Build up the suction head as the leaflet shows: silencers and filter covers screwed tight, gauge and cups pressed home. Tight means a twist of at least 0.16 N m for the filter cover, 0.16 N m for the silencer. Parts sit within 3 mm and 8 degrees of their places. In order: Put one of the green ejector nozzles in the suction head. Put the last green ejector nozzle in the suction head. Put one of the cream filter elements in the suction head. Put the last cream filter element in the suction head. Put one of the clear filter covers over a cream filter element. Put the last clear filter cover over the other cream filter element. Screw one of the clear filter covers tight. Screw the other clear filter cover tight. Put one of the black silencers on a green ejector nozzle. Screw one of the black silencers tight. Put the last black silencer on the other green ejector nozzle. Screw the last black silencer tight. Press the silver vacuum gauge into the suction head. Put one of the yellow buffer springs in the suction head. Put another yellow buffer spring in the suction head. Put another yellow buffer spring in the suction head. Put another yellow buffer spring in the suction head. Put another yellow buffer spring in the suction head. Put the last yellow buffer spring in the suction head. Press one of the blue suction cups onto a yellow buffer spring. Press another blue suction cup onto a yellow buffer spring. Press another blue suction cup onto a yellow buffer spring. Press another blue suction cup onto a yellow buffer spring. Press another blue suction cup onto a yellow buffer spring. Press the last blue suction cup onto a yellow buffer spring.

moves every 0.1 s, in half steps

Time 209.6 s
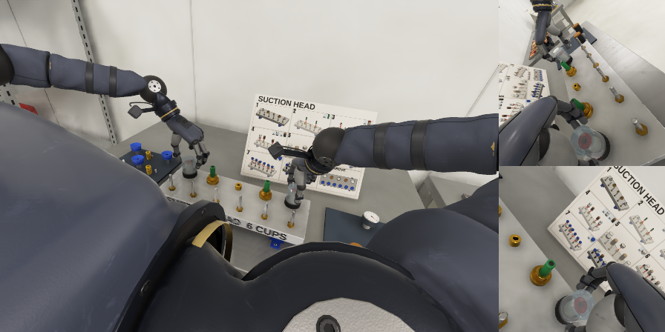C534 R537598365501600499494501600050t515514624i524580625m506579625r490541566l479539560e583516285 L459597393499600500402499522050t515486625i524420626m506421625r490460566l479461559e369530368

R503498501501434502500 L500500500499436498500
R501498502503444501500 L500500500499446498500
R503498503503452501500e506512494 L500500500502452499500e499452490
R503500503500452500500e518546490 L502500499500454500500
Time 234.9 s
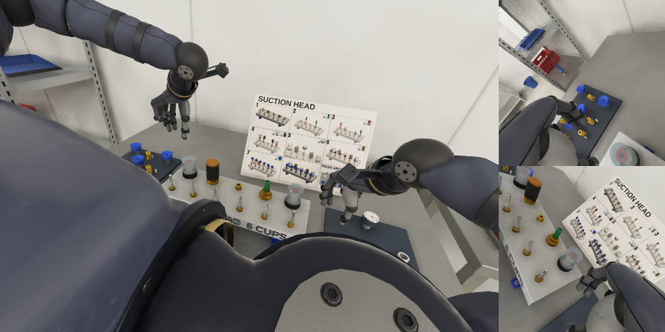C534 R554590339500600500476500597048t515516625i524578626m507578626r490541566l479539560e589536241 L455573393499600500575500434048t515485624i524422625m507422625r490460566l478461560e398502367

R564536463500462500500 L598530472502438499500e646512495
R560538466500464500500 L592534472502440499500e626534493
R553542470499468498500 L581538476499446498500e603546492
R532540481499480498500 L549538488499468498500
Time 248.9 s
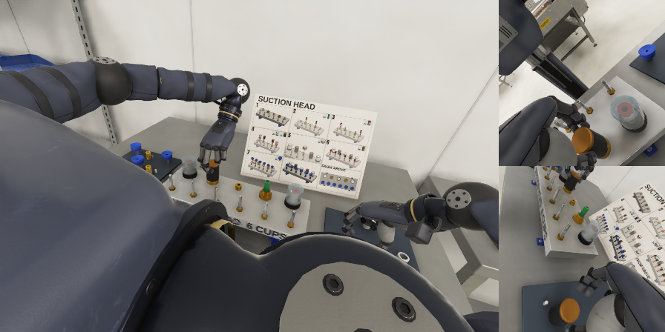C534 R569603330500600500449500586048t515516625i524578626m507578626r490541566l479539560e588538234 L478595387500600500548500588030t515477624i524432625m506431625r490457556l478458551e425536371

L498500501500508500500t499501500i501498500m500497500
Lt499502500i500497500m500496500
L500500500t500503499i500496500m500496500
Lt501506500i500493500m500494500r500501502l500501501
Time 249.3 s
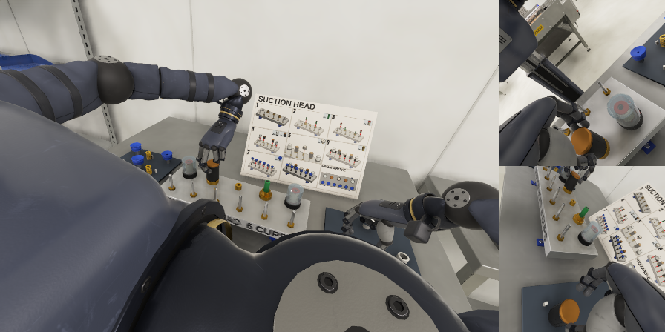C534 R569603330500600500449500586048t515516625i524578626m507578626r490541566l479539560e588539234 L477595387500600500551500586037t514479624i525428625m506427625r490458556l478458551e426536371

Lt501504500i499495500m501496500r500502506l501502505
Lr500501506l500501504
Ll500501503
Lr500500502l500500502
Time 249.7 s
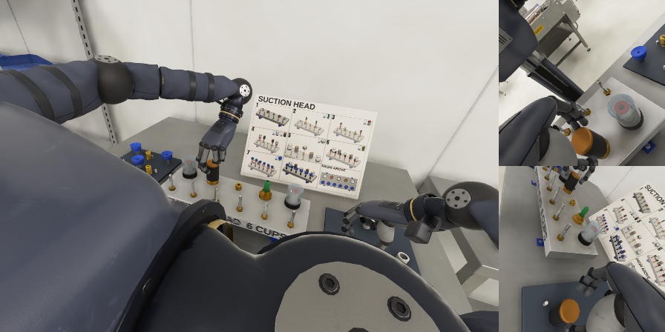C534 R569603330500600500449500586048t515516625i524578626m507578626r490541566l479539560e588539234 L477595387500600500551500586045t515483624i524423625m506423625r490459562l478460556e426535371

Lr500500502
Lr500500502l501500502
Lr500500502
Lr500500502l500500502
L500500500500498500500l500500502
L500500500500466500500
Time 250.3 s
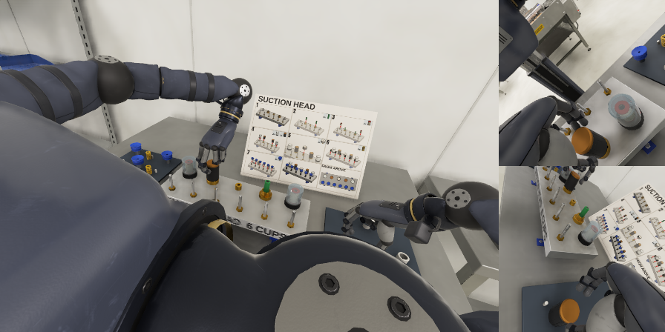C534 R569603330500600500449500586048t515516625i524578626m507578626r490541566l479539560e588539234 L477595387500600500551500586045t515483624i524423625m506423625r490459566l478460559e426535371

L500500500500420500500e446508515
L496500501500392500500
L496500501499384498500e392502518
L496500501499384498500
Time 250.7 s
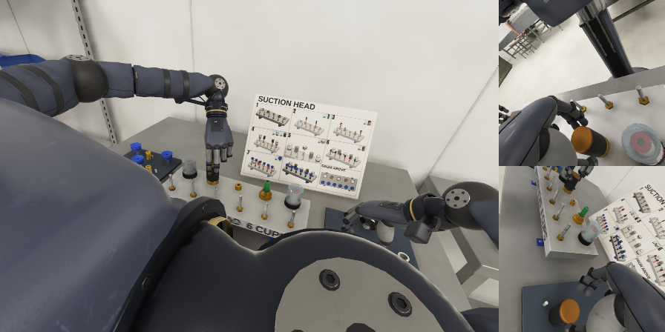C534 R569603330500600500449500586048t515516625i524578626m507578626r490541566l479539560e588538234 L477595387499600501472499596045t515483624i524423625m507423625r490459566l479461559e410537374

Re500502500 L498498501499384498500e380488501
L501498497499384498500
L501498497499384498500e396466485
L499498498501396497500
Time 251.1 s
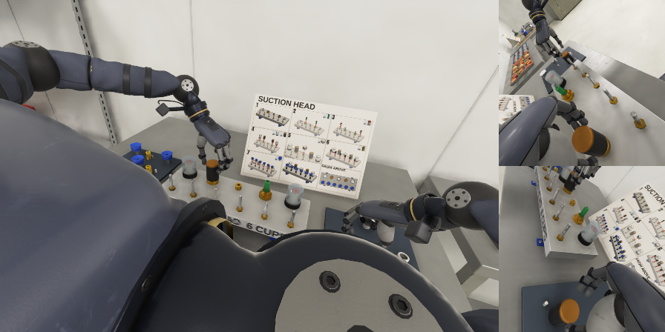C534 R569603330500600500449500586048t515516625i524578626m507578626r490541566l479539560e588538234 L477595387499600500409499542045t515483624i524423625m507423625r490459566l479461559e387533374

L499498498501414497500
L499500498499424498500e474440485
L500500500499434498500e499416484
L500498500501444497500
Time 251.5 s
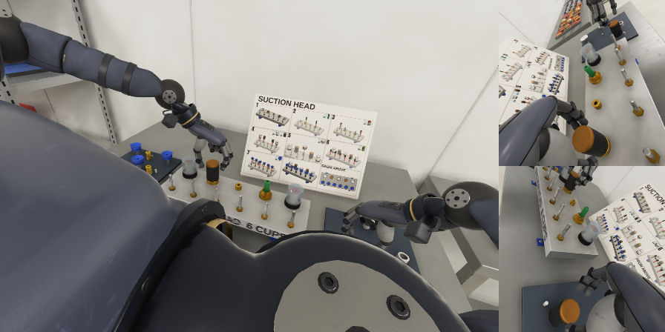C534 R569603330500600500449500586048t515516625i524578626m507578626r490541566l479539560e588538234 L477595387500600500400500494045t515483624i524423625m507423625r490459566l479461559e381519370

L499498498500450500500
L499500498498454501500e522450489
L500500500500454500500e506490498
L500502500500446500500e492528509
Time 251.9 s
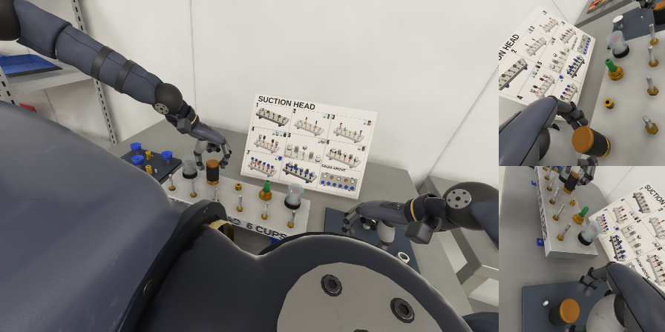C534 R569603330500600500449500586048t515516625i524578626m507578626r490541566l479539560e588538234 L477595387500600500411500455045t515483624i524423625m507423625r490459566l479461559e385508368

L499500503500432500500e498540513
L501498504500422500500
L503498501502410499500
L504498499503396501500e577498511
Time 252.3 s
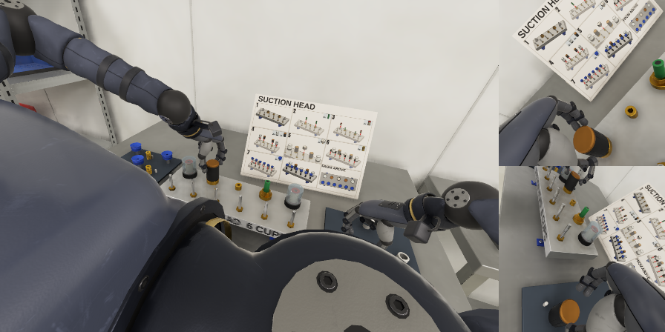C534 R569603330500600500449500586048t515516625i524578626m507578626r490541566l479539560e588538234 L477595387500600500453500412045t515483624i524423625m507423625r490459566l479461559e389515371

L502500499501388502500
L500500500500384500500e608504503
L499502498500382500500
L499500498499384503500e599520495
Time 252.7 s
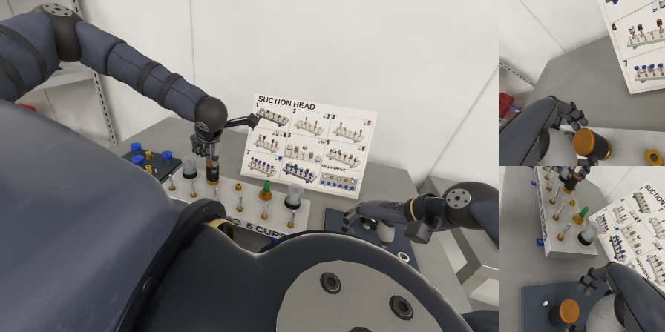C534 R569603330500600500449500586048t515516625i524578626m507578626r490541566l479539560e588538234 L477595387501600500537500407045t515483624i524423625m507423625r490459566l479461559e409516372

L499500498499384503500
L502500499499384503500t500499500i500501500m500501500e575532491
L501502497499414503500t500495500i500505500m500505500
L501500497498462501500
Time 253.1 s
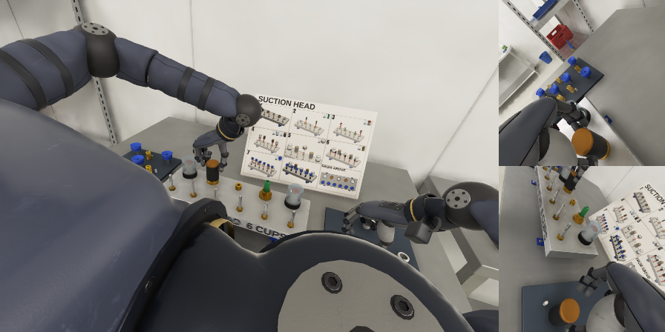C534 R569603330500600500449500586048t515516625i524578626m507578626r490541566l479539560e588538234 L478595387500600500588500453040t515481624i524426625m507426625r490459566l479461559e424522370

Lt500495500i500505500m500505500
L496500499500500500500t500496500i500505500m500505500
Lt500501500i500505500m500505500
Li500505500m500505500
Lt500497500i500501500m500501500
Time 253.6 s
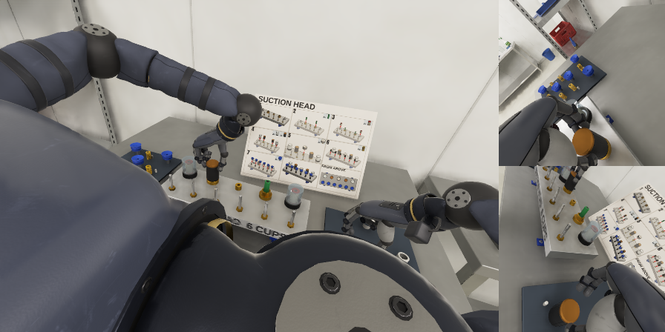C534 R569603330500600500449500586048t515516625i524578626m507578626r490541566l479539560e588538234 L477595387500600500589500454033t515481624i524432626m507432626r490459566l479461559e425522370

Lt501488498i499504499m500503499r500500499l500500499
Lt502481496i499507498m500506498r500500497l500500497
Lt502478494i499509497m499508496l501500497
L500500500500530500500i499510497r500500497
